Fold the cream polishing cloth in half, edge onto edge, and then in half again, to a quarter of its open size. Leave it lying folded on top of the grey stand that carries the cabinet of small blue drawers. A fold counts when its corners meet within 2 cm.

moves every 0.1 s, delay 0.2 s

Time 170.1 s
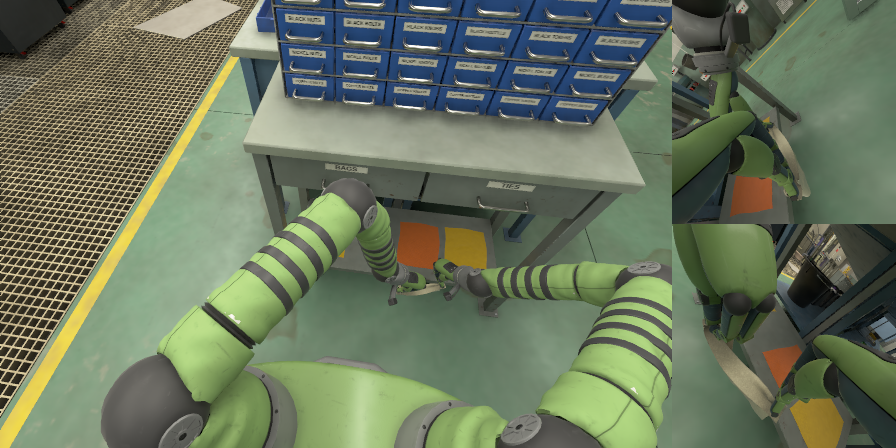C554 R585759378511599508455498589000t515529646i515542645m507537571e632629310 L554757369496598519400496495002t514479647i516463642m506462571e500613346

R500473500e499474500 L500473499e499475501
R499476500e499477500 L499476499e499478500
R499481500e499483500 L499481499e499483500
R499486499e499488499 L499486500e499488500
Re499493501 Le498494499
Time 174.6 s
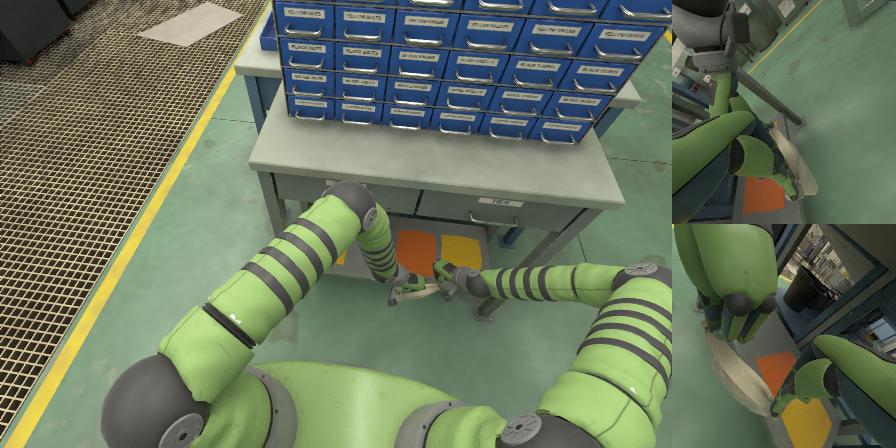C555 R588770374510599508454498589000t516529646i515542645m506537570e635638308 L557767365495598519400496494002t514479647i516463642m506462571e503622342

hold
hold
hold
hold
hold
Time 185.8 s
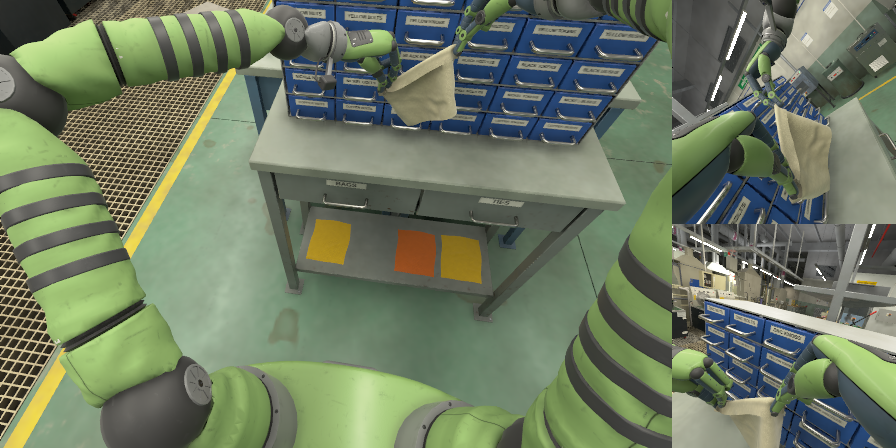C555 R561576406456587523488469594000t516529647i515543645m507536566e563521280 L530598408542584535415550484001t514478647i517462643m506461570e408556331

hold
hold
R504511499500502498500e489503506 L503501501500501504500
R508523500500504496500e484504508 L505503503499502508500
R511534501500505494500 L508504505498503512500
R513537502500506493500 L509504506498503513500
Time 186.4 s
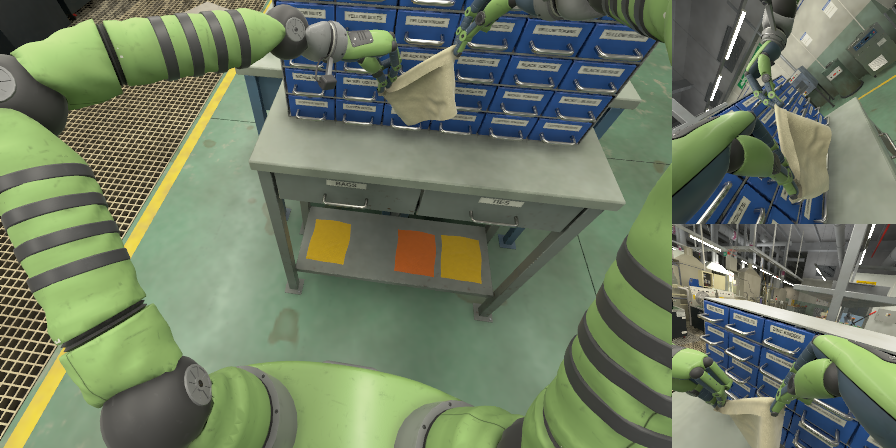C555 R562579406457587524489469594000t516529647i515543645m507536566e561522281 L531598409540585534413547484001t514478647i517462643m506461570e410555332

R514538502500506492500 L509504505498504514500
R514539501500506492500 L509505505498504514500
R514539501500506492500 L508506505498504514500
R514539501500506492500e488507513 L508506505498503514500
R513538501500506493500e481510516 L508507505499503513500
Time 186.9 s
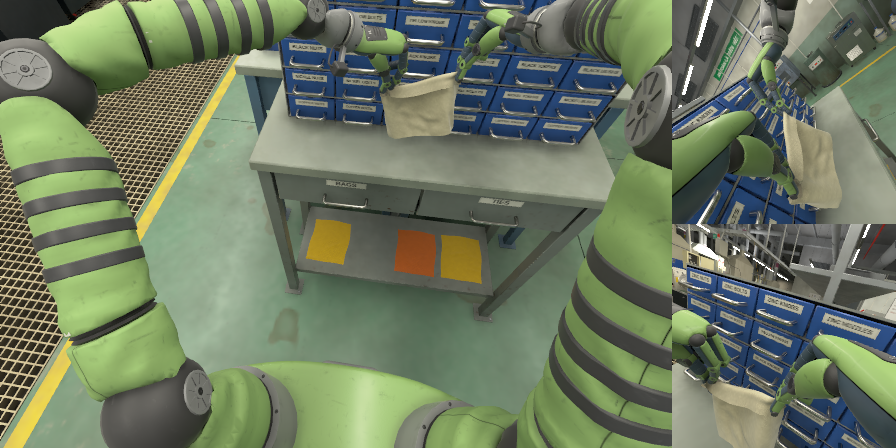C555 R568595407469591527494470595000t516529647i515543645m507536566e558523284 L534601411524592530405529488001t514478647i517462643m506461570e421553335

R511537501500506493500 L508509504499503512500
R510535500 L507514502499502510500
R509533500500503496500e487511517 L507519500499502507500
R507532498e485513519 L506523497
R506530496e486512518 L505527495500500502500
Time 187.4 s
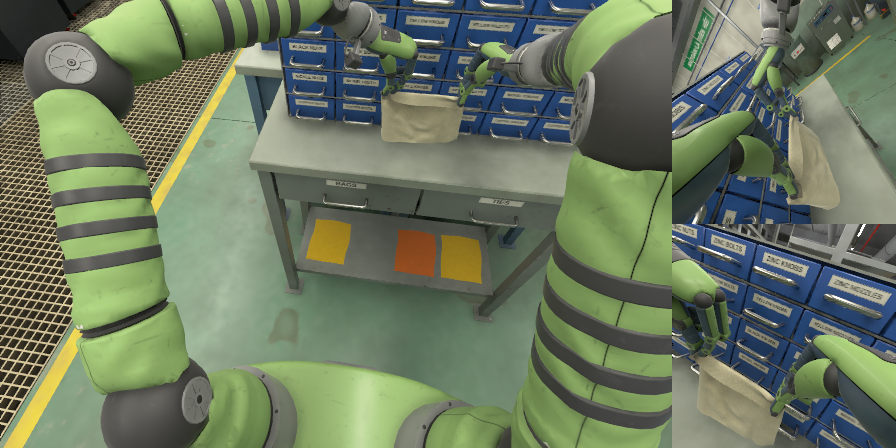C555 R573610408478593528497470595000t516529647i515543645m507536566e552526289 L536607413512595527402515491001t514478647i517462643m506461570e430553337

R504529493499501499500e491510514 L504529491
R504527490 L503529488500499501500
R503527487498500499500 L503529484499499501500
R503527485497500499500e491508510 L503529482499499501500
R502526483e484510511 L503529480498499501500
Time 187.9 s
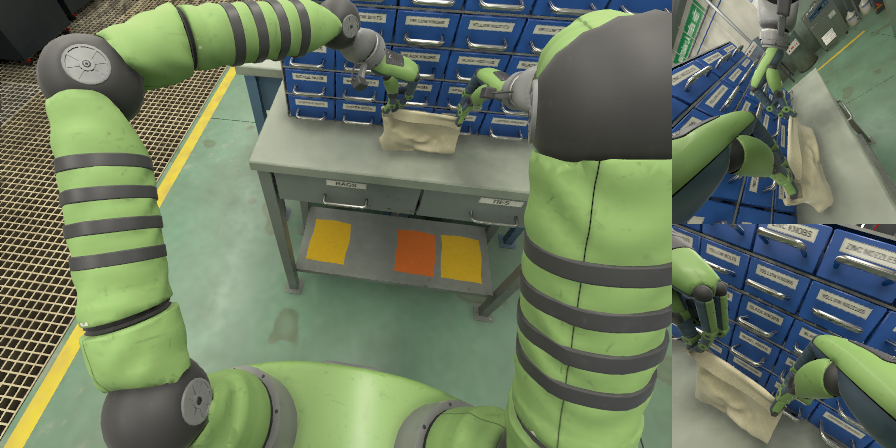C555 R569625409479594528497471596000t516529647i515543645m507536566e545535297 L532622413510596527401514490001t514478647i517462643m506461570e426559340

R502525482497500499500e483510510 L502530479498499502500
R501523480497500499500 L501528477498498502500
R501521478497500499500 L501527475
R501520476497500499500 L501524473499498501500
R500519475497501499500 L500523472499499502500
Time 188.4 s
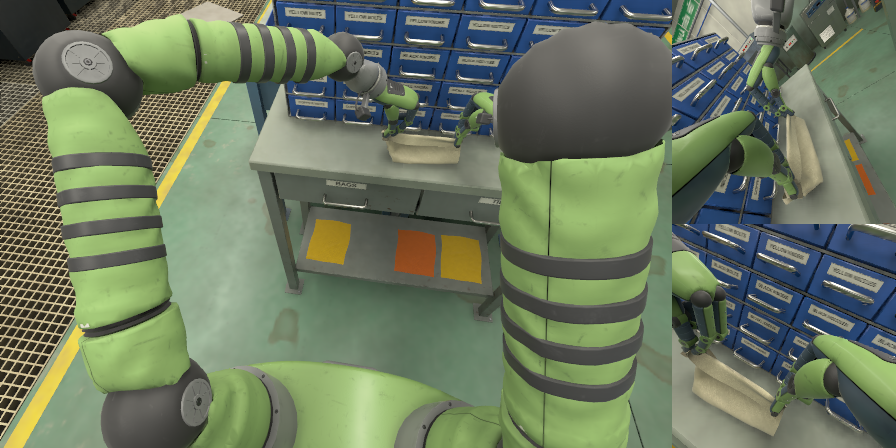C555 R570635402480595524497475597000t516529647i515543645m507536566e540538299 L533634405508597525401511487001t514478647i517462643m506461570e427557339

R500518475496501499500 L500522472498498502500
R499517476 L500522473
R499517477497500499500 L500521475498498501500
R499517480497500499500 L500521478499499501500
R499517483497500499500 L500519481499499502500
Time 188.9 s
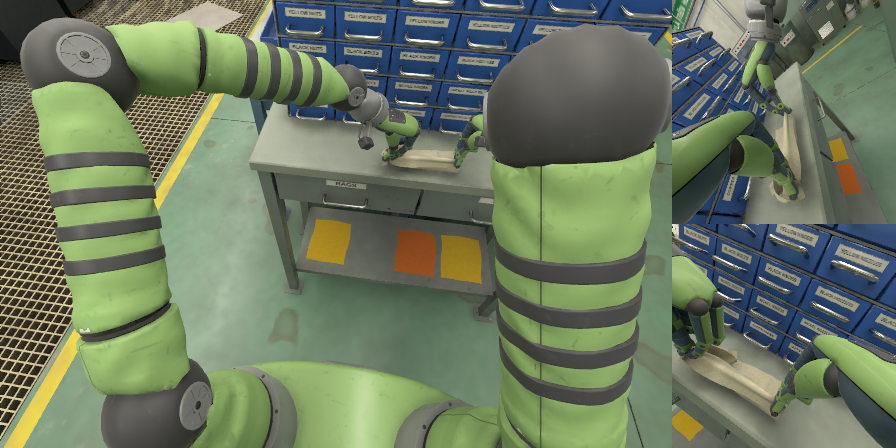C555 R570643393481596520497479598000t516529647i515543645m507536566e538537298 L533643395506597523402509485001t514478647i517462643m506461570e430552335

R500516485497500500500 L500517483499499502500
R500511489 L500512488
L500507493
hold
hold
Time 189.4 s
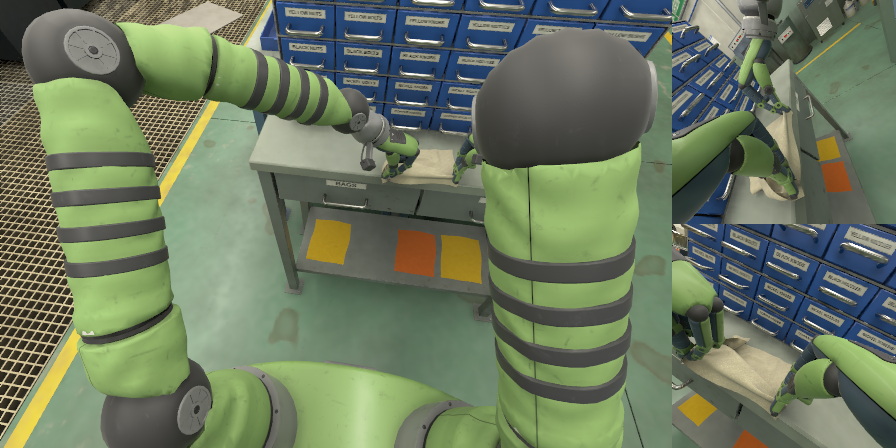C555 R570648387482597517497482598000t516529647i515543645m507536566e537538299 L533649389503597522402507484001t514478647i517462643m506461570e433550334

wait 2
Lm501501498
Rt500512499i502489493m500499502 Lt502489500i501506495m501502500
Rt499499500i500505497m500498506 Lt502498501i499489500m501503504
Rt499489500i499519499m500499508 Lt501505500i499480500m500505507
Rt499486500i500521500m500498512 Lt500507499i499476501m500503506
Rt499487500i500518501 Lt498506499i499481501
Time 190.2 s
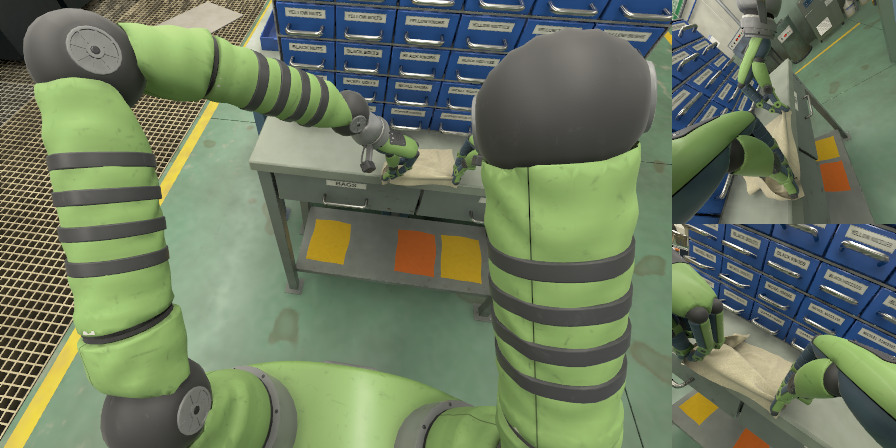C555 R570648387482597517497482598000t516528647i515549643m507535570e537538299 L533650389503597522402507484005t517478647i516453642m507463573e433550334

Rt498494500i500507500 Li500491501m500500503
Ri500501500 Li500497501m500500503
Rt498500500m500500503
hold
hold
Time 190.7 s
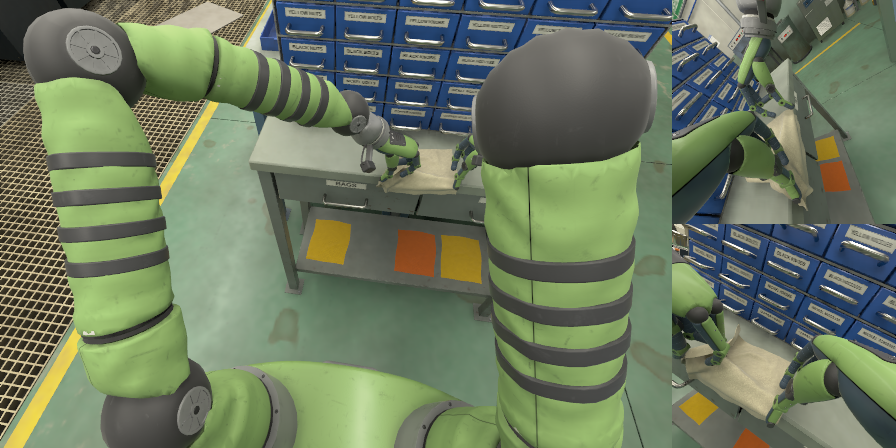C555 R570648387482597517497482598018t517516647i515566644m506533578e537538299 L533650389503597522402507484019t516483647i515434644m506464576e433550334

hold
hold
R500495498 L499495496499498498500
R500489496 L497491493499497497500
R500483493 L495487491498494495500
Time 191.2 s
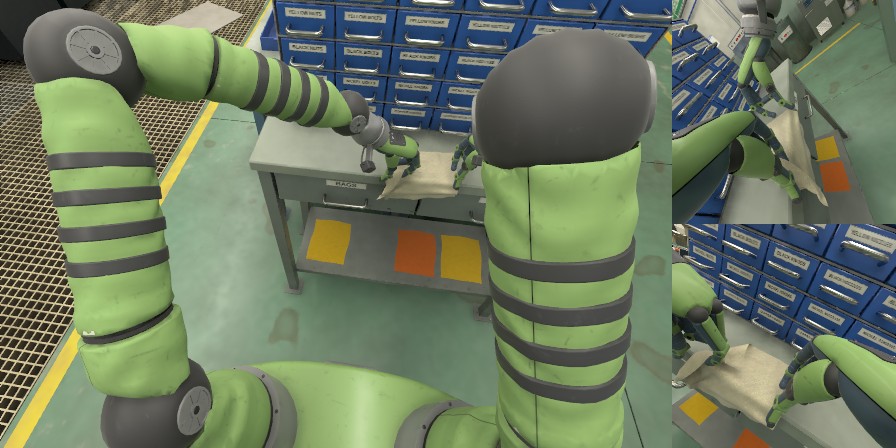C555 R570648387481597517497482598018t516516647i515566644m506533578e537538299 L533649388504598522402508483020t516483647i515434644m506464576e433550334

R500481490 L493486490497492493500
R501482488501500499500e504487481 L491487492496489491500
R500484486 L489489494494487489500
R501485484 L487491495493485487500
R501486482501500499500 L486492496493483485500
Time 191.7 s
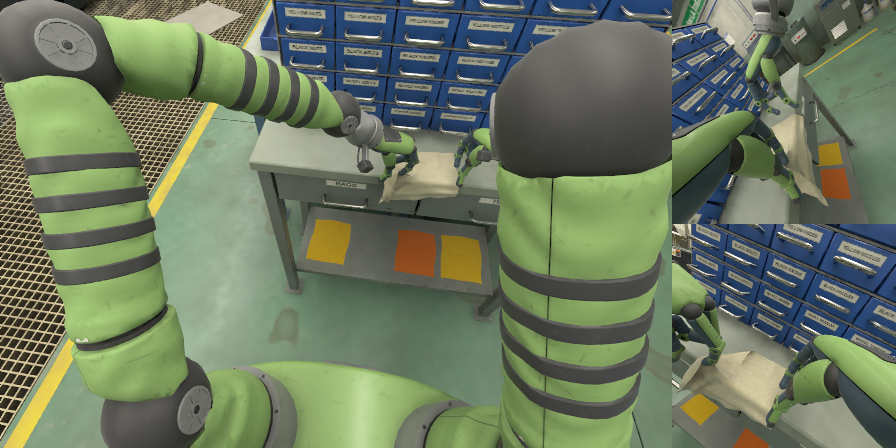C555 R570642384482597518497482598018t516516647i515566644m506533578e538534292 L531645386511598519405516472020t516483647i515434644m506464576e430545329

R501486481t499500499m500501503 L486492497493482484500
R501487480501501498500 L485493497493481484500
R501487481 L485493497492481484500
R500487481501500499500 L485493497492481484500
R501487481502500499500 L485493497492481484500
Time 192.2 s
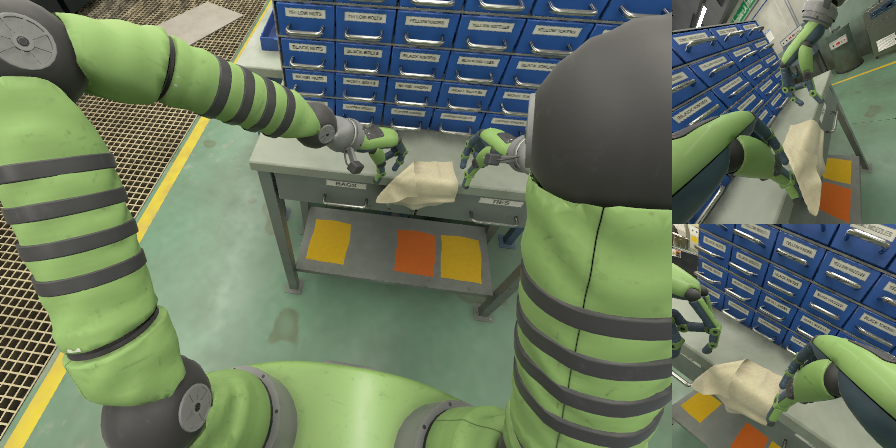C555 R571637377484597519497480598016t517518647i515566644m506534580e538529284 L526642384529595513421531447020t516483647i515434644m506464576e425542323

R501487481 L485494497492482484500
R501490485 L488495497494486488500
R500494490
L497498499499496497500
hold
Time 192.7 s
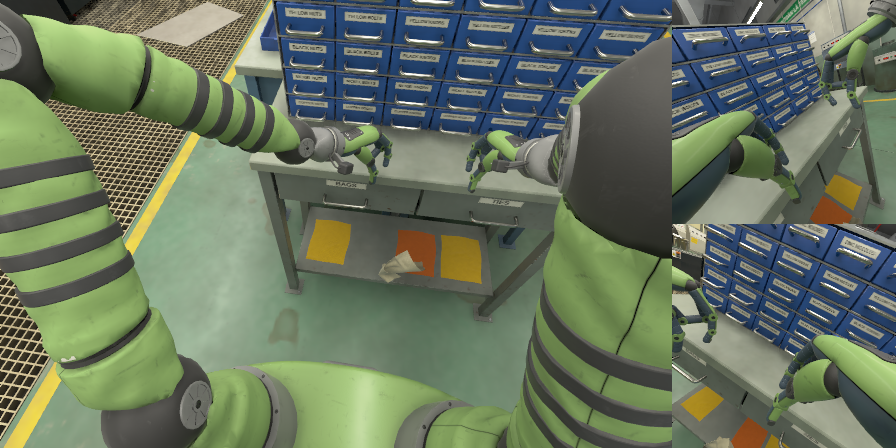C555 R571633371485597521497479598016t517518647i515566644m506534580e539526276 L522640383542590512439538430020t516483647i515434644m506464576e421540319

hold
hold
hold
hold
L501499499
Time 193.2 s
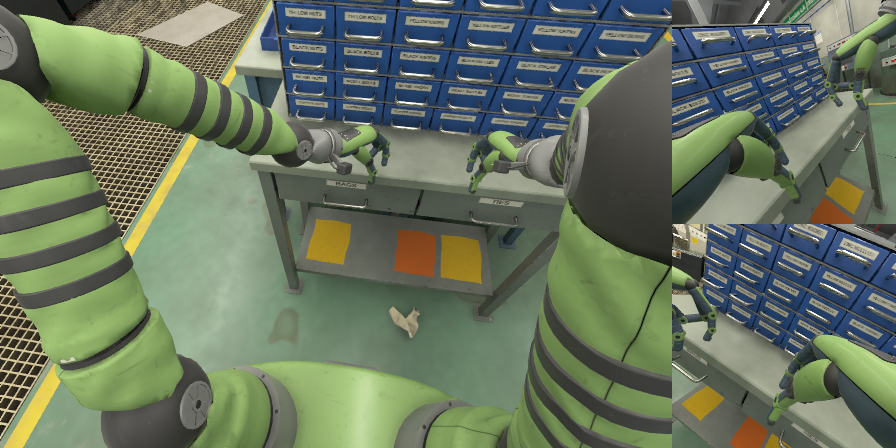C555 R571633371485597520497479598016t517518647i515566644m506534580e539526276 L522640384542590512440538430020t516483647i515434644m506464576e421540319

L502499498
hold
hold
hold
hold
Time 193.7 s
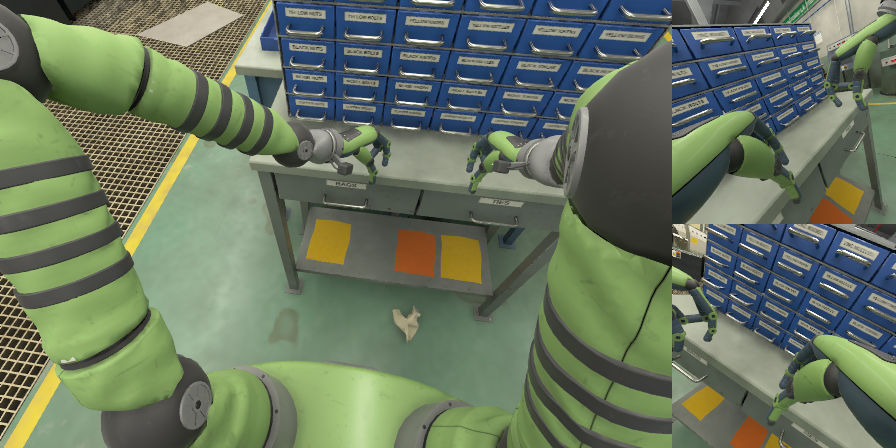C555 R571633371485597520497479598016t517518647i515566644m506534580e539526276 L522640383542590512440538430020t516483647i515434644m506464576e421540319

R501499499
R502498498500500499500t498498500m501499501
R503497497e505498496
R505495495500499498500m500500502e508496493
R508494493t499499499e512495491
R511492492500498498500e514494489
R513491490500498497500e517493487
R516491489500498497500e521492484
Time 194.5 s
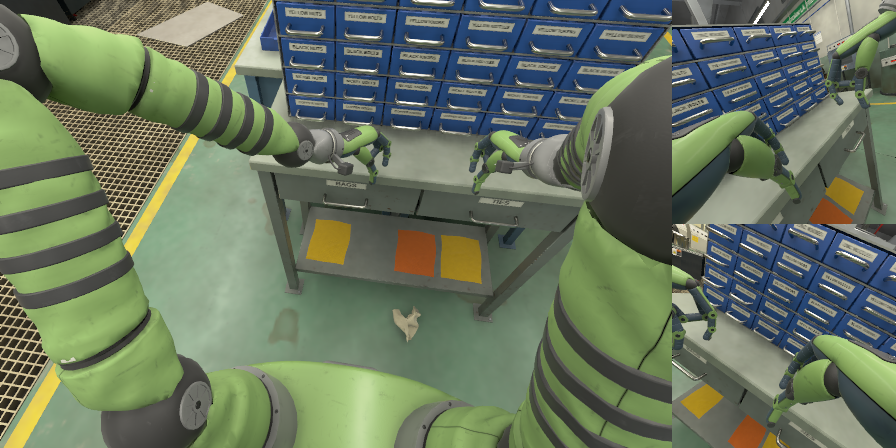C555 R573632370486597520496479598017t517517647i515566644m506534580e542525273 L522640383542590512440538430020t516483647i515434644m506464576e421540319

R519490487500497496500e525492482
R521491485499497496500e528492480
R524492483499497495500e532492479
R526494482499496495500e535492478
R529496480499496494500e539494477
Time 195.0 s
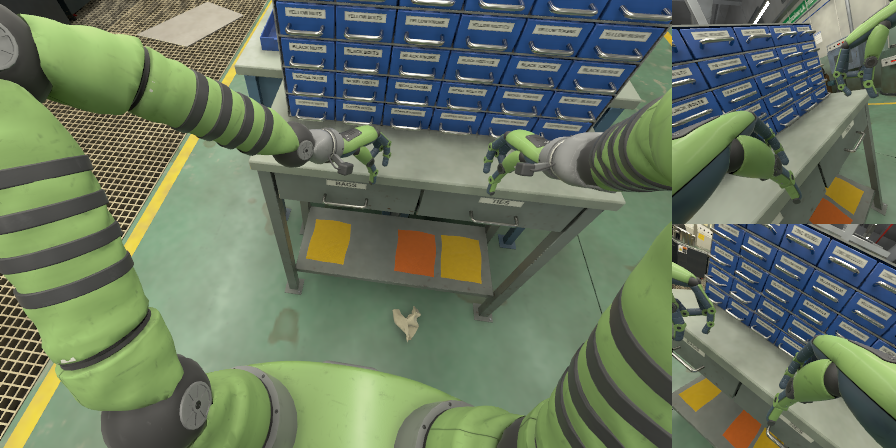C555 R585623362491598519492480598016t517519647i515566644m506534581e555516263 L527634381542590512439538430020t516483647i515434644m506464576e425534317

R531499479499495494500e543496476
R533502479498495494500e547498476
R535506478498495494500e550500477
R536511478497495494500e553503478
R536516478497494493500e555506480
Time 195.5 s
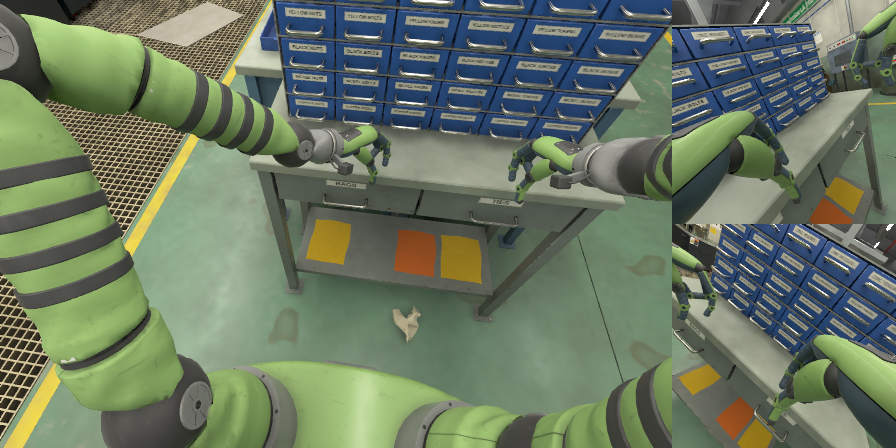C555 R591628358496598518485482597016t517519647i515566644m506534581e568520257 L522640383542590512440538430020t516483647i515434644m506464576e421540319

R536521478497493493500e558510481
R535527479497492493500e559513484
R534532479497492493500e561517487
R532538481496491493500e562521490
R529543482496490493500e563525493
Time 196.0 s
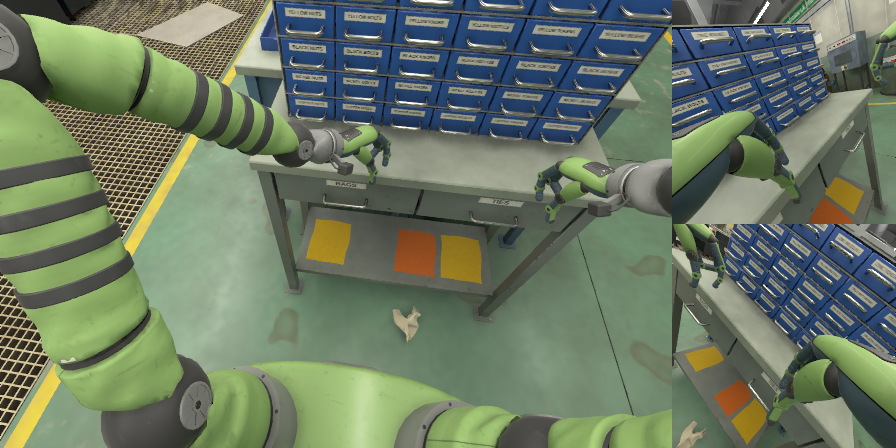C555 R606635350504599514475487596016t517519647i515566644m506534581e590523250 L522640383542590512440538430020t516483647i515434644m506464576e421540319

R525548484496489492500
R521553485497489492500
R516556487497488492500
R511559488497486493500
R506561490497485493500
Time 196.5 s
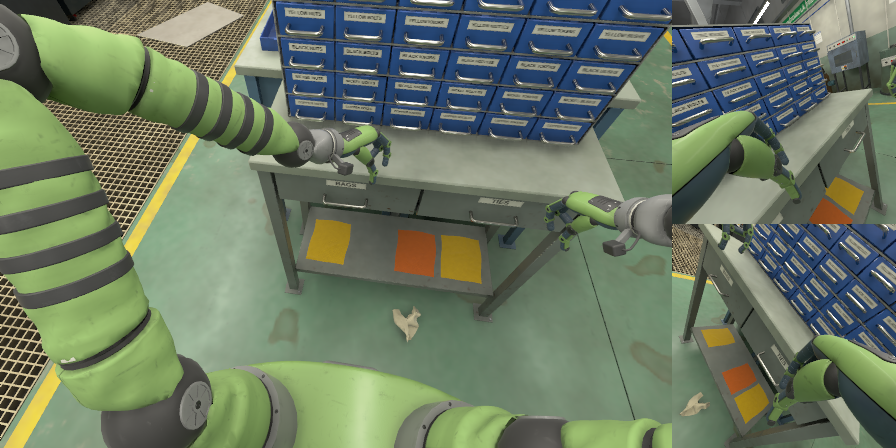C555 R617653344512599511461495592016t517519647i515566644m506534581e614535248 L522640383542590512440538430020t516483647i515434644m506464576e421539319

R501562491497485493500
R496563492498484494500
R490563493499484494500
R485563494499483494500
R480561494500483495500
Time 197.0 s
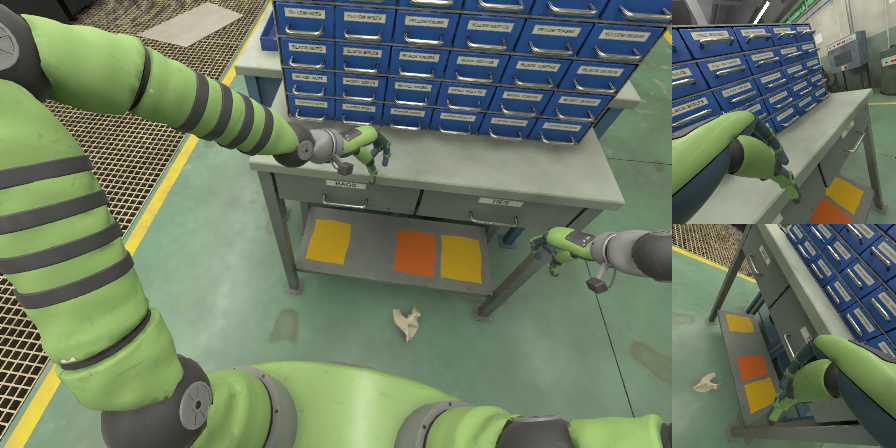C555 R619679340519598511442502581016t517519647i515566644m506534581e633551254 L522640383542590512440538430020t516483647i515434644m506464576e421539319

R477559494500482495500e529548529
R473556493501482496500e525547529
R470553494501482496500
R468550493502483497500
R467546493502484497500
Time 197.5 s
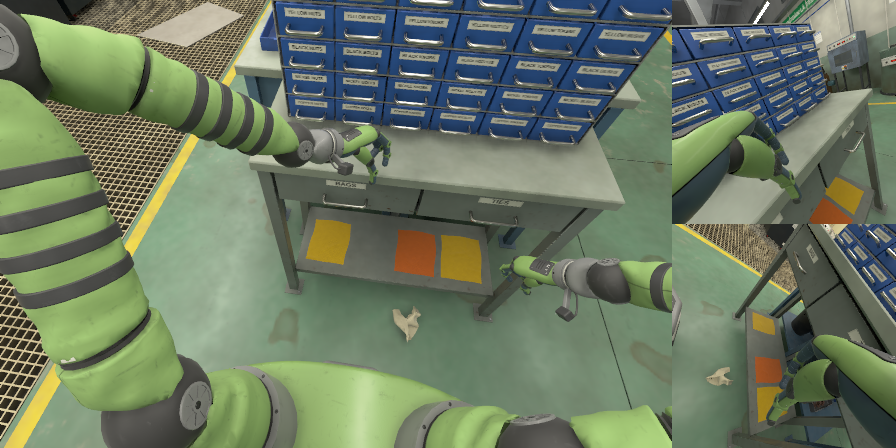C555 R612700339522596515426506567016t517519647i515566644m506534581e645570265 L522640383542590512440538430020t516483647i515434644m506464576e421539319

R466543491502484498500
R466538491503485499500e507538527
R466534491503486499500e505535525
R468530491503487499500e503532523
R470526491502488500500e502530520
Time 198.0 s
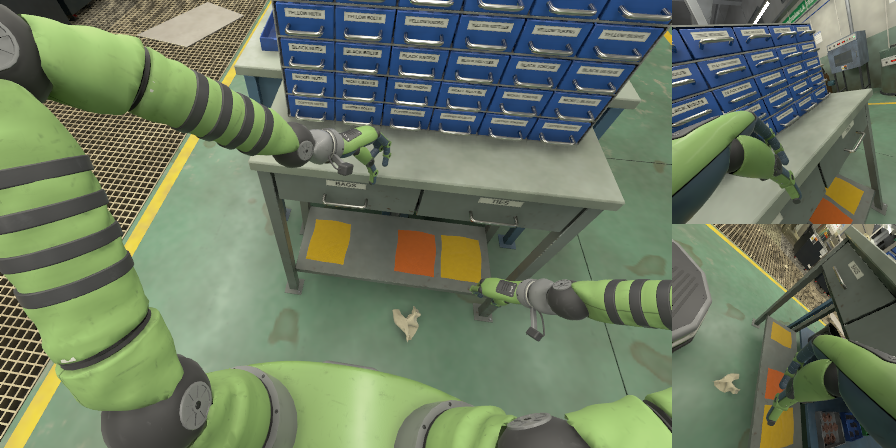C555 R598719336521595523413507549016t517519647i515566644m506534581e650586275 L522640383542590512440538430020t516483647i515434644m506464576e421540319

R473523491502489500500e501527518
R476519492502491500500e500523516
R480516493502492500500e499518515
R483512494502494500500e499515512
R487508495501495500500
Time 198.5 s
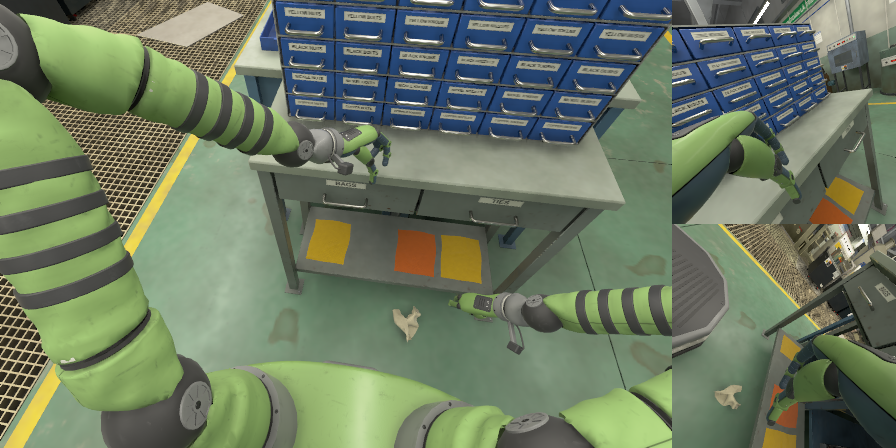C555 R593723330518594528408506538016t517519647i515566644m506534581e654591278 L527634381542590512439538430020t516483647i515434644m506464576e425534317

R491505497
R495502498
hold
hold
hold
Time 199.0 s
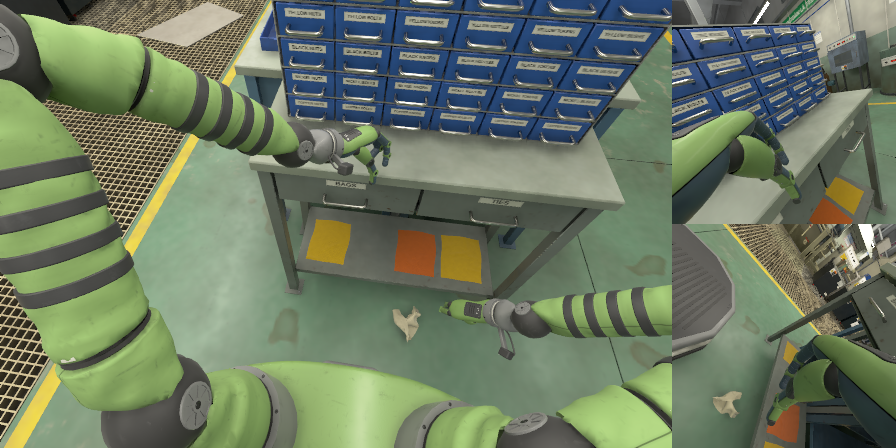C555 R584731332516594531405506532016t517519647i515566644m506534581e650599285 L522640383542590512440538430020t516483647i515434644m506464576e421539319

R496517500505496499500 L497516487493498502500
R494535501509493498500 L495533476487497504500
R491549501513491497500 L494551468482496505500
R491552502514490497500 L493559468482496505500
R491549502513491497500e507568485 L493565473484496503500
R491546502512491498500 L494569477486496501500
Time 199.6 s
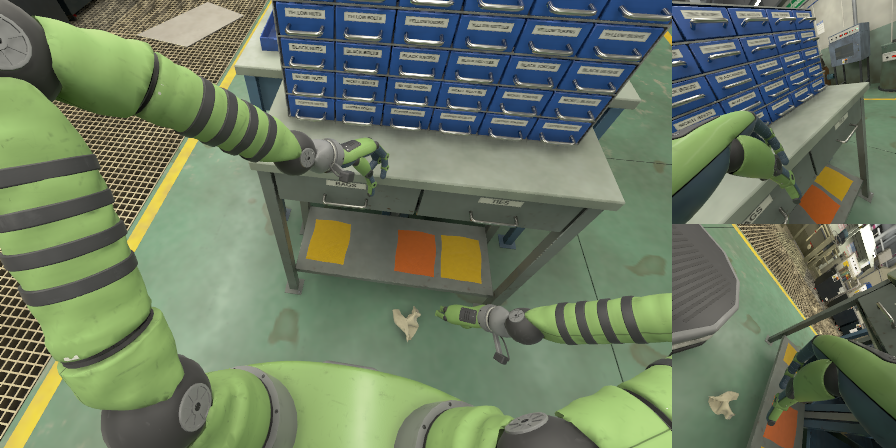C555 R582743333515590542403505525016t517519647i515566644m506534581e652615284 L521652375538592500441524423020t516483647i515434644m506464577e425541322

R491542502511491498500 L495573481489496499500
R492540501510492498500 L495575483491497498500
R492538501510492498500 L494576483493498498500
R492536502510493498500 L493576483494500498500e506559546
R492534503510493499500 L491576481496501499500e504563543
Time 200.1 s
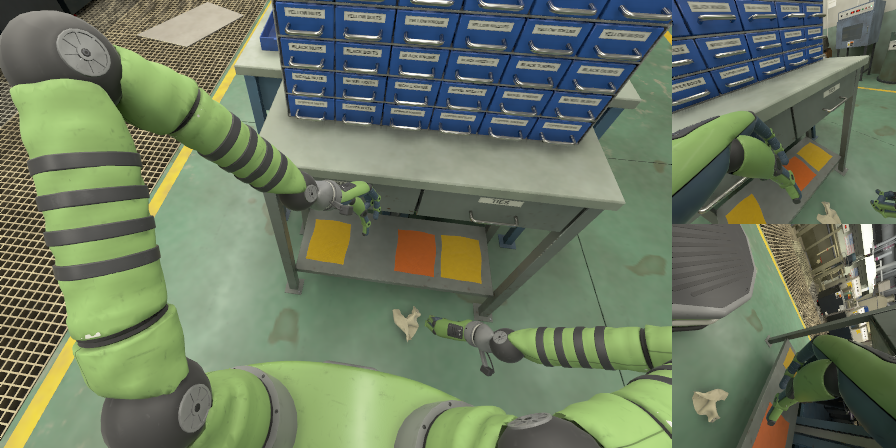C555 R584753332512583555401505516016t517519647i515566644m506534581e657633273 L523672365538592488444512418020t516483647i515434644m506464577e432551337

R492533503509493499500 L490575479497503499500e502565539
R491532504509494500500 L488575477499504500500
R491531504508494499500 L488573477500505500500
R491529504508494500500e480561441 L487571477500505500500
R492527504508494499500 L488567478500505500500
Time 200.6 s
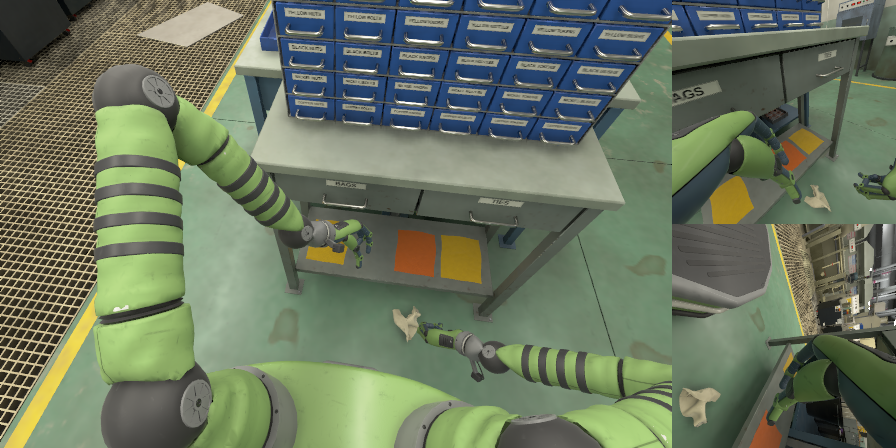C555 R576771337507575566400504506016t517519647i515566644m506534581e650659263 L515707360539590482443509419020t516483647i515434644m506464577e429581354

R495521502e466563425 L490552483500504500500
Re473542448 L494531488
R501505501e486519476
Re495506493
Re499502499
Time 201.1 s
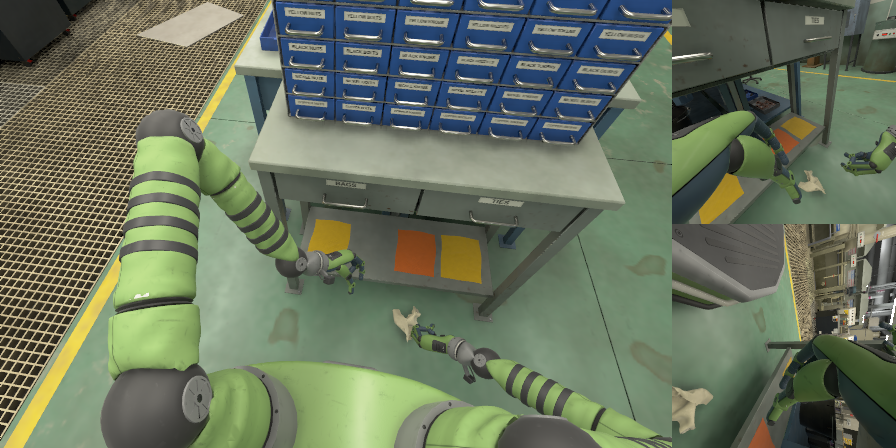C555 R578774336504570572400505501016t517519647i515566644m506534581e644673237 L516723350538590480438509422020t516483647i515434644m506464577e433594357

Re500500500
Re500500500
Re500500501
Re500500501 L499499500
Re500500501 L499499501
Re500500500
Re500500500
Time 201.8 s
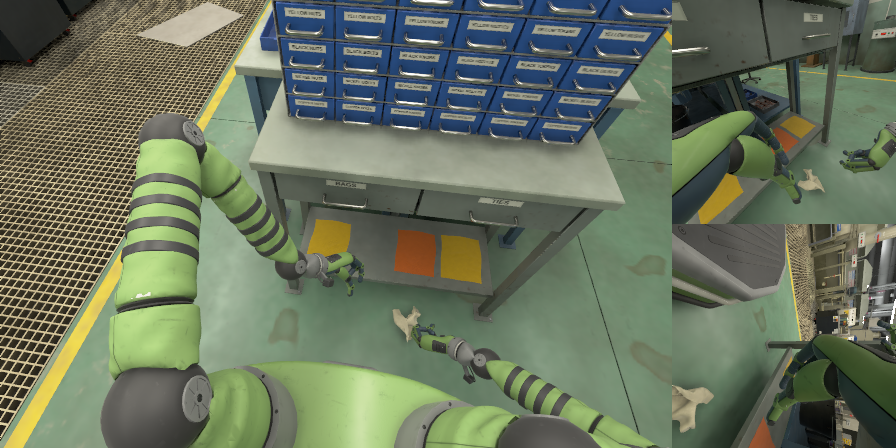C555 R574780339504570572400505501016t517519647i515566644m506534581e640679240 L512728353538590480438509422020t516483647i515434644m506464577e428599359

Re500500500
Re500500500
Re500500500
Re500500500
Re500500500
Re500500500
hold
R500502500e500503500 L500502499
R500507500e500508500 L500507499e500508500
R500513500e500514500 L499513500e500514500
R500518499e500519501 L499519500e500519500
R500524499e499525498 L499524500e500525500
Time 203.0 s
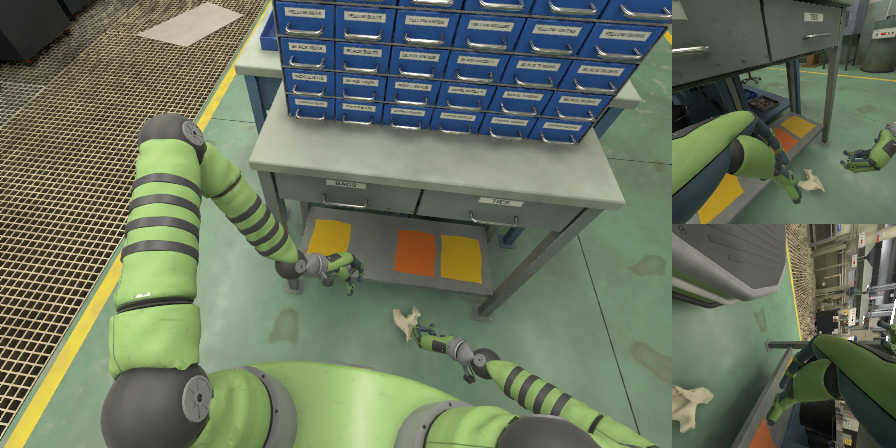C555 R578776336504570572400505502016t517519647i515566644m506534581e643675237 L516725351538590480437509422020t516483647i515434644m506464577e433596357

R500529499e495532495 L500529499e500530501
R500533500e491539490 L500533499e500534501
R500533500e492538492 L500533500e500534501
R499531500e495535496 L499531500e500532501
R500529500e498531499 L499529500e500530500
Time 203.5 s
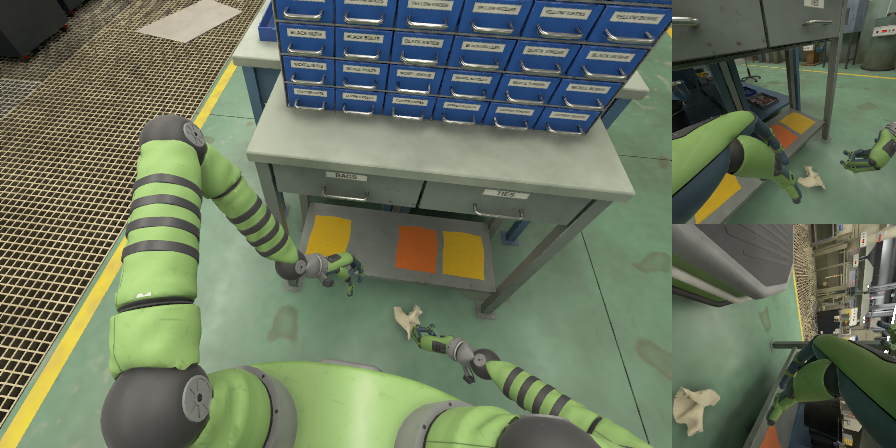C555 R577783337505570572400505502016t517519647i515566644m506534581e640683236 L515732352538590480437509423020t516483647i515434644m506464577e432603360

R500527500e501527502 L499527499e500528500
R500526500e502526502 L500526499e500527500
R500527500e501527501 L500527499e500528500
R499527499e501527501 L500527500e500528500
R500528499e499530499 L500528500e500529500
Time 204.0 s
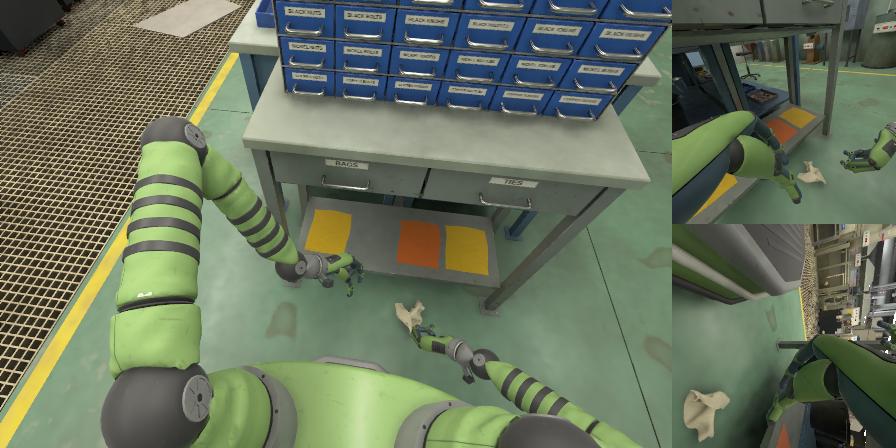C555 R577782337505570572400505502016t517519647i515566644m506534581e640683235 L515731352538590480437509423020t516483647i515434644m506464577e432603359

R500528500e500529500 L499528500e500529500
R500529500e499531499 L499529500e500530500
R500528500e501529502 L499528499e500529500
R500529500e500530500 L500529499e500530500
R500529500e500530500 L500529499e500530500
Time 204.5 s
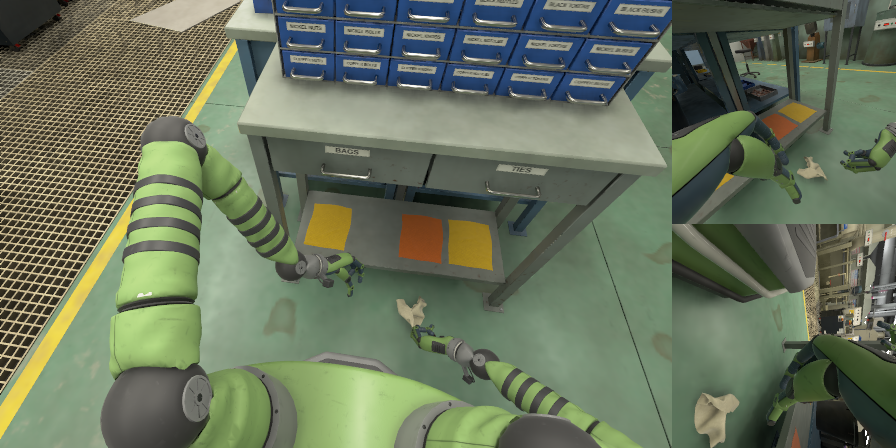C555 R578783338505570572400505502016t517519647i515566644m506534581e640683236 L515731353538590480437509423020t516483647i515434644m506464577e432602360

R500528500e501529501 L500528500e500529500
R500528500e501528502 L500528500e500529500
R500528500e501528501 L500528500e500529500
R500528499e501528501 L500528500e500529500
R500529499e500530500 L500529500e500530500
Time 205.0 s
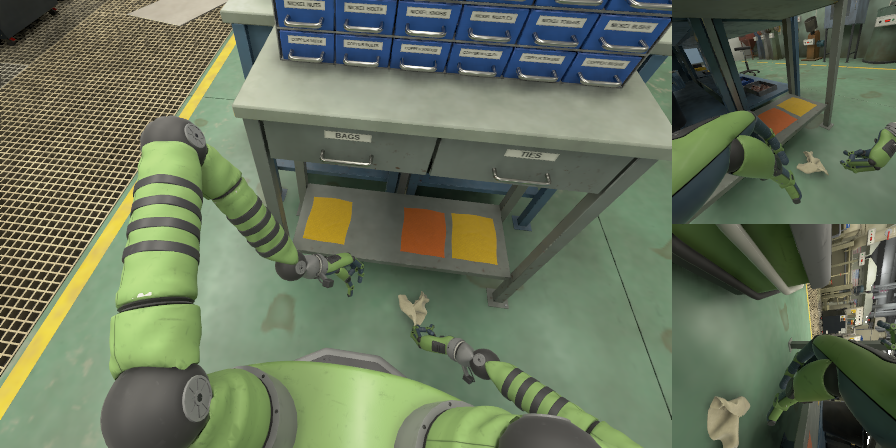C555 R577782340505570572400505502016t517519647i515566644m506534581e640682239 L515731355538590480437509423020t516483647i515434644m506464577e431602362

R500528500e501529501 L499529500e500530500
R499529500e500530500 L499529500e500530500
R500529500e499530500 L499529499e500530500
R500528500e499529500 L500528499e500529500
R500526500e501527501 L500526499e500527500
